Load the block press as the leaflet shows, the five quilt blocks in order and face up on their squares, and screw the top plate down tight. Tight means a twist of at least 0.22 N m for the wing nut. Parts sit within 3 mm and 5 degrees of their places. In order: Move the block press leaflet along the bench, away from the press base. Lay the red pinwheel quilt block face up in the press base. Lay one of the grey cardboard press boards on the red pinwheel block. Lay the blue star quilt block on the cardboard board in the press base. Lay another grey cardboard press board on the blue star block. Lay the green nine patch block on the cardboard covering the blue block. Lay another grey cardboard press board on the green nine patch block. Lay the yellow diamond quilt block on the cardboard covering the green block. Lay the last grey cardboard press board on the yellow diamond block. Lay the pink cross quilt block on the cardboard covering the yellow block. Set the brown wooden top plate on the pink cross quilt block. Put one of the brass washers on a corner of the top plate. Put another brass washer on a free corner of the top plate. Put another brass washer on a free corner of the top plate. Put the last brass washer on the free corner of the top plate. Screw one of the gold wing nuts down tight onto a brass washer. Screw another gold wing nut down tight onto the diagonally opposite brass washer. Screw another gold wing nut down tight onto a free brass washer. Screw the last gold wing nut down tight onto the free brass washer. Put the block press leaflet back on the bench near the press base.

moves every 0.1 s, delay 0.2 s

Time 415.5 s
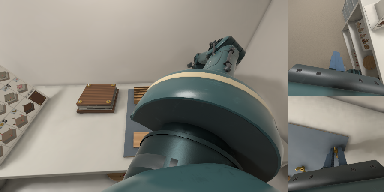C539 R574626412501600500588499548013e560538345 L379581214467593516543500590000e405536130 E436540

R495478498
R489474497
R482474496500497501500
R476477494500494501500
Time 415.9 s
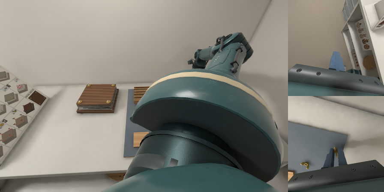C539 R573619412501600500588499548013e563534342 L378581214466593516543500590000e405536130 E436540

R470482491500491500500
R467488489500488500500
R465492488499485500500
R463494488499484500500
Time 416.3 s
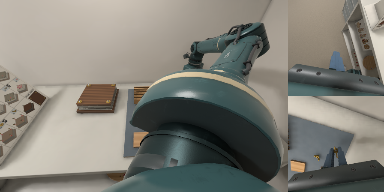C539 R564609409501600501584499555013e567527338 L378581214466593516543500590000e405536130 E436540

R462495489500483501500
R462495489500483501500
R463494488500484500500
R463494488500484500500
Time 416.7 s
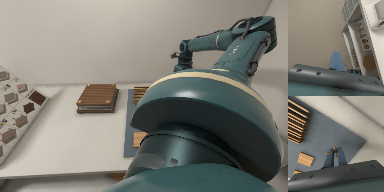C539 R548606404501600501569499573013e568523336 L379581214467593516543500590000e405536130 E436540

R464494488500484500500
R463495488499483500500
R462495488499483501500
R462495488500484501500
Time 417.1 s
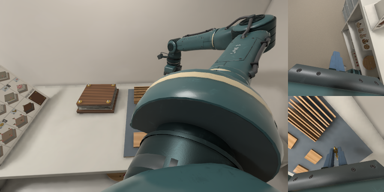C539 R531604399501600501549499587013e567523337 L379581214466593516543500590000e405536130 E436540

R461495487500484500500
R459495487500484500500
R457496487500485500500
R455498485500485500500
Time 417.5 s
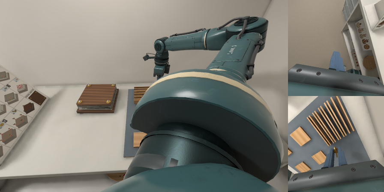C539 R515601394501600501526499597013e564525340 L378581214466593516543500590000e405536130 E436540

R454500484499485500500
R453500484499485501500
R452501485500486501500
R451502485500486500500
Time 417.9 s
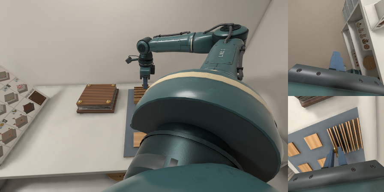C539 R495600387501600501503499600013e557530346 L379581214466593516543500590000e405536130 E436540

R451502485500485500500
R452501485500485500500
R455501486501487501500
R458502487501488501500
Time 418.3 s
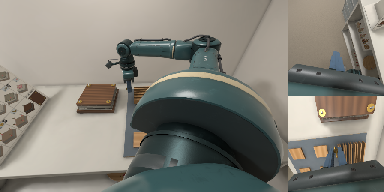C539 R474601381500600500481500598013e545540353 L379581214467593516543500590000e405536130 E436540

R463502488500491500500
R469503489500494500500
R477503493e479506502
R485503496500499500500
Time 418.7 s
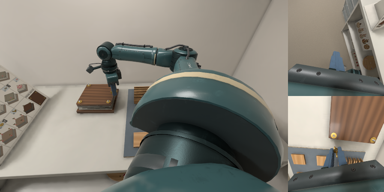C539 R456602375500600501464499593013e530549356 L379581214466593516543500590000e405536130 E436540

R491502498
R496502498
hold
R499500500
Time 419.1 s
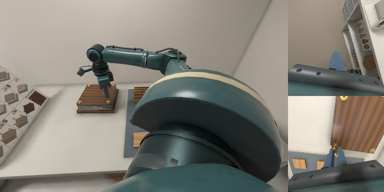C539 R448603372500600501462499592013e523552357 L379581214467593516543500590000e405536130 E436540

hold
hold
hold
R501502500
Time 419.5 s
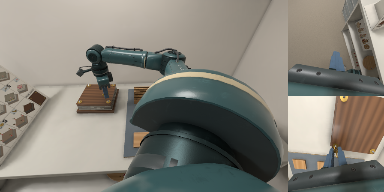C539 R448603372500600501462499592013e522552357 L379581214467593516543500590000e405536130 E436540

R501504500
R502508501
R502510501
R502510500
R501509500
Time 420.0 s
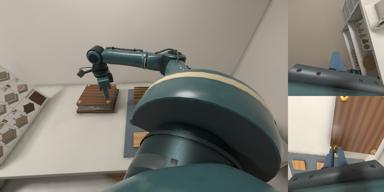C539 R448605372500600501462499592013e523552357 L379581214467593516543500590000e405536130 E436540

R500506500
R500503500
hold
hold
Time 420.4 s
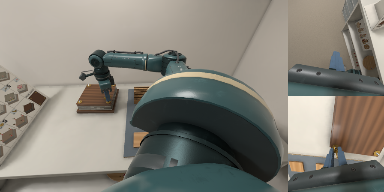C539 R449609373500600501462499592013e523553357 L379581214467593516543500590000e405536130 E436540

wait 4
R500501499
hold
hold
R501501500
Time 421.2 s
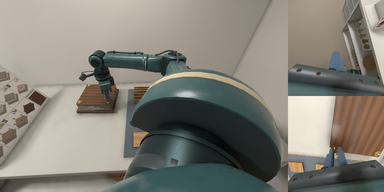C539 R449609372500600501462499592013e523553357 L379581214467593516543500590000e405536130 E436540

hold
R500502500
R500502500
R500503500
hold
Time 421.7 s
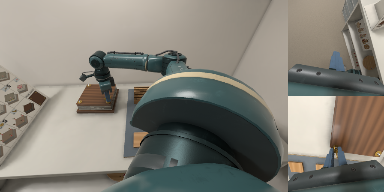C539 R449610372500600501462499592013e524553357 L379581214467593516543500590000e405536130 E436540

R500502500
R500503500
hold
R500500500
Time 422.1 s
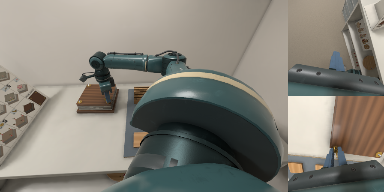C539 R449611372500600501462499592013e524554356 L379581214467593516543500590000e405536130 E436540

hold
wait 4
R501500500500502500500
R501501499500513500500
R501501499500527500500
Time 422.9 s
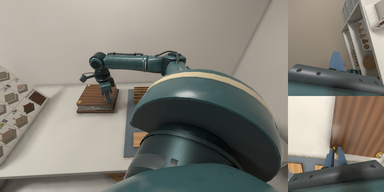C539 R449611372500600501462499593013e524554356 L379581214467593516543500590000e405536130 E436540

R501502499500534500500
R500502499499535500500
R500502499499535499500
R500502499500536499500
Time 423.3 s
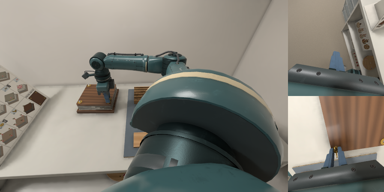C539 R449611373500600501500499600013e524554356 L379581214467593516543500590000e405536130 E436540

R501502499500536500500
R501502499500535500500
R500502499499535500500
R500502500499536500500
